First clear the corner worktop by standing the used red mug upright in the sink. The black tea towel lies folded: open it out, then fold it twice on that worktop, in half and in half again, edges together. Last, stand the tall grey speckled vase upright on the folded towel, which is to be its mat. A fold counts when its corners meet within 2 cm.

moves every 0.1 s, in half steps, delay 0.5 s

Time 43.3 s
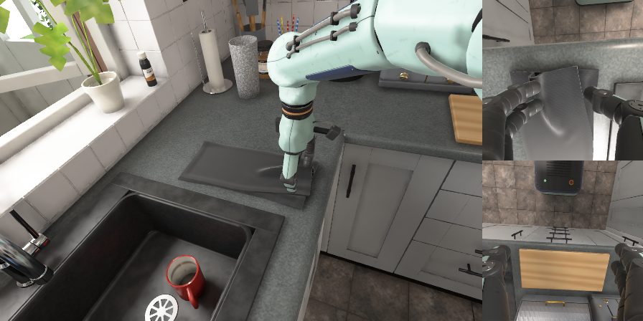C542 R676547335500600500409500541152t500408677i515590678m485590678e694515257 L520619364501600503459503409070t500547677i515455678m485454678e548516285

L523516523500492500500e492512514
L514534515m500499500
L505538506
L503526502
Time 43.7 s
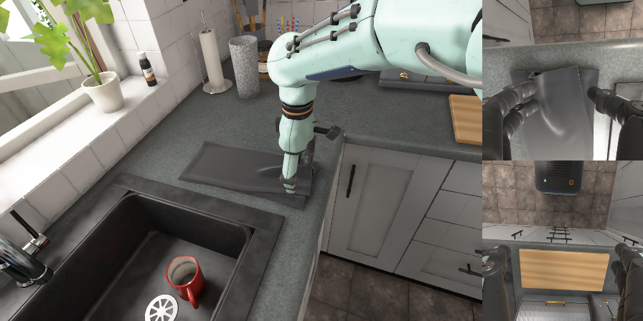C542 R676547335500600500409500541152t500408677i515590678m485590678e694515257 L521619365501600503460503408076t500550676i515452678m485451678e548516286

L503512500
L501506498
hold
hold
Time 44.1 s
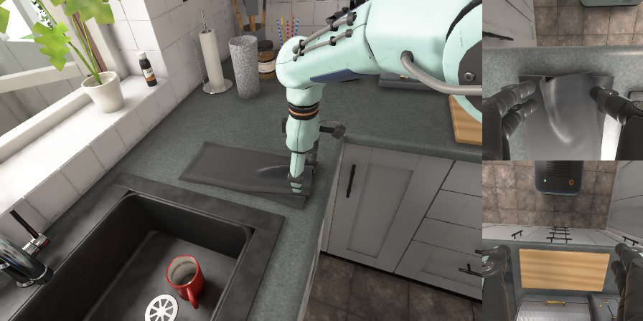C542 R676547335500600500409500541152t500408677i515590678m485590678e694515257 L524625369501600503464503407082t500553676i515449678m485449678e547519289

hold
L498500496t500497500i500503500m500503500
L497500493t500495500i500505500m500505500
L497500493501498498500t500495500
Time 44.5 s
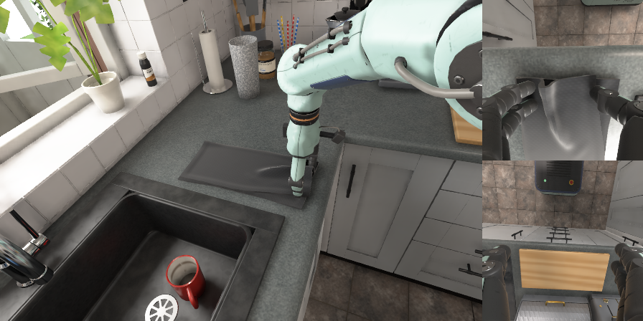C542 R676547335500600500409500541152t500408677i515590678m485590678e694515257 L525626369501600503463503407082t500553676i515449678m485449678e547519289

L497500493t500495500i500505500m500505500
L497502493t500495500i500505500m500505500
L499500494t500495500i500505500m500505500
L499500494t500495500i500505500m500505500
L497500493502500501500t500495500i500505500m500505500
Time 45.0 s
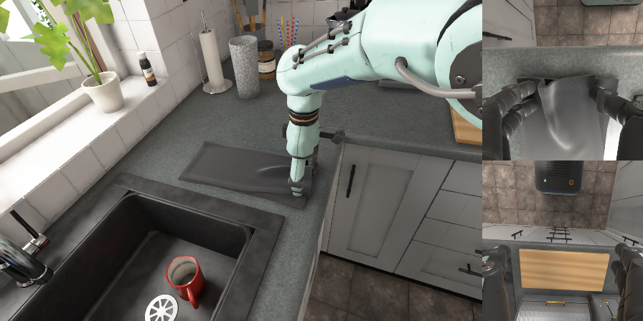C542 R676547335500600500409500541152t500408677i515590678m485590678e694515257 L524626368501600503464503407076t500550676i515452678m485451678e547519289

L497500493t500495500i500505500m500505500
L497500493t500495500i500505500m500505500
L496502495501500498500t500495500i500505500m500505500
L496502495t500495500i500505500m500505500
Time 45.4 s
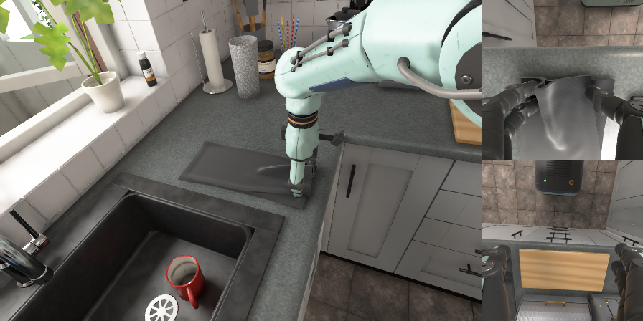C542 R676547335500600500409500541152t500408677i515590678m485590678e694515257 L524626367502600504464504407066t500544676i515457678m485456678e547518288

L497500493t500495500i500505500m500505500
L497500493t500495500i500505500m500505500
L497502493t500495500i500505500m500505500
L497502493503500500500t500495500i500505500m500505500
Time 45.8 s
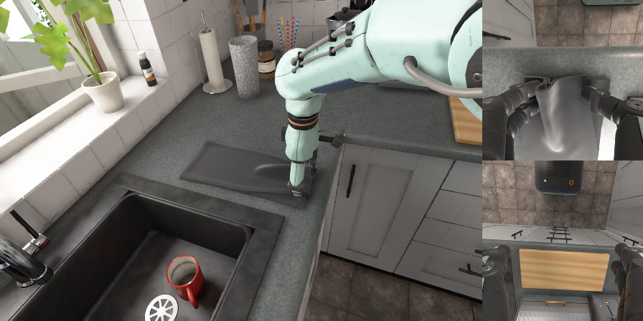C542 R676547335500600500409500541152t500408677i515590678m485590678e694515257 L523626365501600504464505407055t500539676i515462678m485461678e547518286

L497500493t500495500i500505500m500506500
L497500493t500495500i500505500m500506500
L499502494501500498500t500496500i500505500m500506500
L497502493t500495500i500505500m500506500
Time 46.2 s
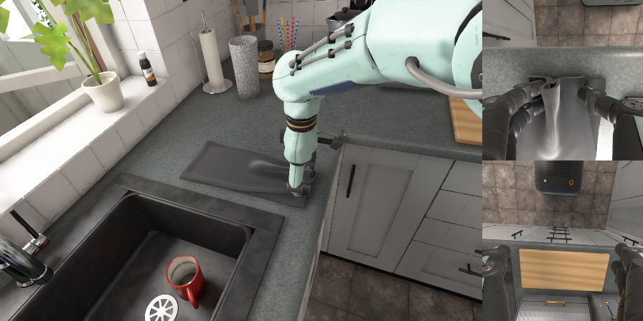C542 R676547335500600500409500541152t500408677i515590678m485590678e694515257 L523626364502600505464505407043t500533676i515467678m485466678e547517285

L499500492503500500500i500506500m500506500
L497500493503500500500t500495500m500506499
L497502493503500500500t500495500i500506499m500507499
L497502493503500500500t500495500i500506499
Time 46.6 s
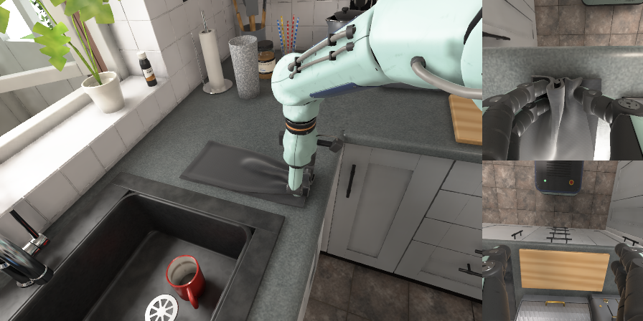C542 R676547335500600500409500541152t500408677i515590678m485590678e694515257 L522626363502600506464507407032t500527676i515473678m485472678e547516284

L497500493t500495500i500506500m500506500
L497500493501500498500t500495500i500506500m500505500
L497502493t500499499i500507499m500506499
L497502493i500508499m500508499
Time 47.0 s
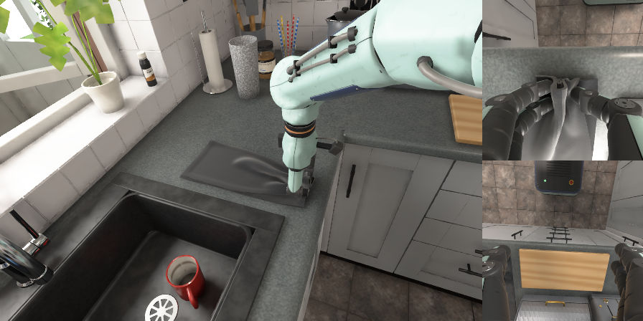C542 R676547335500600500409500541152t500408677i515590678m485590678e694515257 L522626362503600508464509407022t500522677i515478679m485477678e548515282

L497502493t500499499i500503499
L497502493m500507499
Li500504498m500503498
L500498497t500490497i500510497m500508497
